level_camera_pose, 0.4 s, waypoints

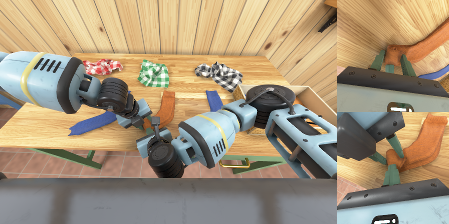R -79 423 200, -36 62 70, 89 0 45, 0. L -96 421 235, 24 96 12, 86 -27 44, 45. Base. Head 0 55. Camera 1245, 0 82 57, 100 0 0
R480606300464562570589500545000 L476605309524596512586473544045 B500500500 E500500

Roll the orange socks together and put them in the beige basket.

L476606309523597512586474544045
